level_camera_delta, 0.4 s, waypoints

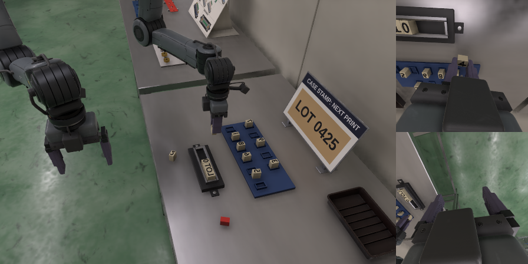R -259 505 460, 0 100 0, -97 0 -26, 94. L 58 642 741, 0 100 0, -12 0 99, 23. Base. Camera 712, 0 67 74, 100 0 0

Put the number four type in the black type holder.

R500500500 L489485476500449500494
